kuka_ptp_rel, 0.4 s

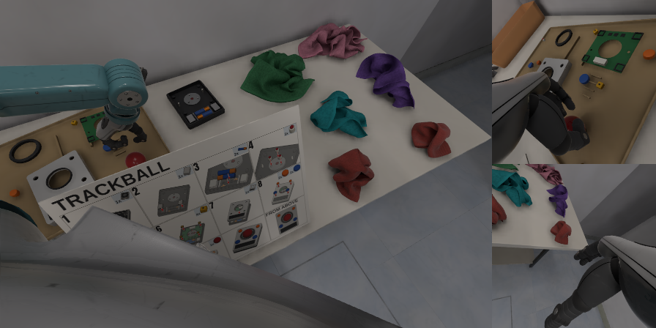R joints -7 53 27 130 54 -84 19, 391 -410 189, 0 0 -100, 100 0 0, 96, tips 15 -12 123, 21 106 124, 4 106 125. L joints 58 71 -77 115 60 -102 167, 348 424 63, 11 -11 -99, 50 -85 15, 10, tips 17 -29 107, 18 -65 108, 6 -43 74. Torso joints 329. Base. Head 20 60. Camera 123 23 567, 47 17 -87, 34 -94 0

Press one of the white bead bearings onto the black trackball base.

R: PTP_REL {A1 -0.10, A2 -0.10, A3 -0.11, A4 -0.02, A5 -0.16, A6 0.12, A7 -0.04}
L: PTP_REL {A1 -7.13, A2 3.13, A3 5.73, A4 2.04, A5 1.59, A6 -0.73, A7 5.14}
L: GRIP(9.3)
SET_torso({t1 1.1})
